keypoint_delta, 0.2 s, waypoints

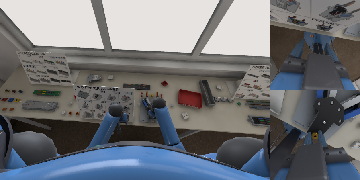R 135 807 258, 0 100 0, 77 0 64, 24. L -101 785 210, 0 100 0, 100 0 -7, 72. Base. Camera 886, 0 86 51, 100 0 0

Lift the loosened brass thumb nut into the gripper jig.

R500498500520501495480501505 L500500500 B500500500
